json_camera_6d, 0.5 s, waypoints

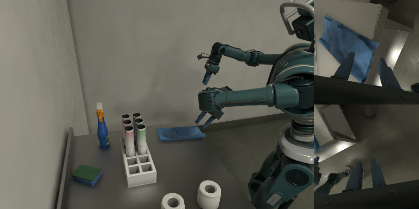R 289 -135 1322, -28 86 43, -1 -45 89, 18. L 236 104 1181, -60 77 22, 76 46 45, 49. Camera 668, 0 -89 -46
{"right": {"position": [0.289, -0.135, 1.322], "rotation": [-0.961, -0.241, -0.138, -0.014, -0.455, 0.891], "gripper": 0.018}, "left": {"position": [0.236, 0.104, 1.181], "rotation": [-0.249, -0.438, 0.864, 0.762, 0.462, 0.455], "gripper": 0.049}}

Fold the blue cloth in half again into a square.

{"right": {"position": [0.289, -0.135, 1.322], "rotation": [-0.961, -0.241, -0.138, -0.014, -0.455, 0.891], "gripper": 0.018}, "left": {"position": [0.220, 0.125, 1.186], "rotation": [-0.249, -0.440, 0.863, 0.763, 0.460, 0.454], "gripper": 0.049}}
